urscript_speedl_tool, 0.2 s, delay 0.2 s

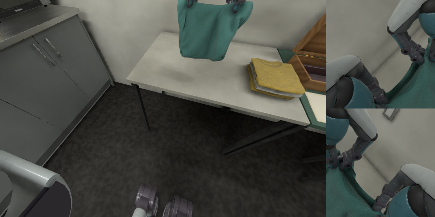R 247 115 508, 0 100 2, -9 -2 100, 4, tips 23 41 154, 32 65 155, 5 65 155. L 105 113 550, 0 100 1, -58 1 -81, 0, tips 23 -46 154, 31 -65 156, 7 -62 154. Base. Head 17 57. Camera 411, 0 84 55, 100 0 0

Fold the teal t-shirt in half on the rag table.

speedl(in_tool([0.000, 0.000, 0.000, 0.00, 0.00, 0.00]), a=5) # right
rq_move(255) # right
set_thumb([0.000, 0.000, 0.000]) # right
set_index([0.000, 0.000, 0.000]) # right
set_middle([0.000, 0.000, 0.000]) # right
speedl(in_tool([0.000, 0.000, 0.000, 0.00, 0.00, 0.00]), a=5) # left
rq_move(255) # left
set_thumb([0.000, 0.000, 0.000]) # left
set_index([0.000, 0.000, 0.000]) # left
set_middle([0.000, 0.000, 0.000]) # left
set_base([0.000, 0.002, 0.00])
set_head([0.00, 0.00])
